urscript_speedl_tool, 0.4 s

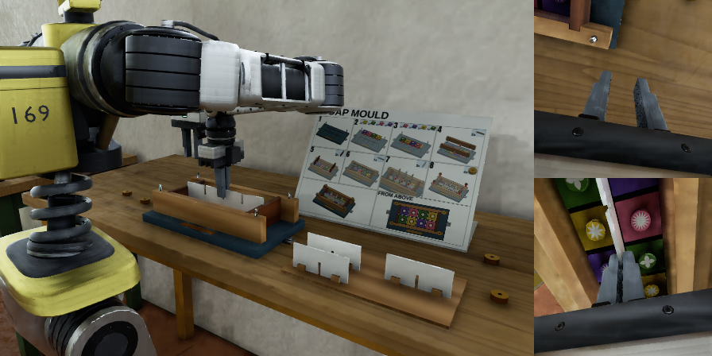R -105 311 922, 1 100 0, 57 0 82, 3. L -207 261 1109, 0 100 0, -82 0 57, 28. Base. Camera 1233, 0 29 96, 100 0 0

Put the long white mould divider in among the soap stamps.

speedl(in_tool([0.000, 0.000, 0.040, 0.00, 0.00, 0.00]), a=5) # right
rq_move(255) # right
speedl(in_tool([0.000, 0.000, 0.000, 0.00, 0.00, 0.00]), a=5) # left
rq_move(190) # left
set_base([0.000, 0.000, 0.000])
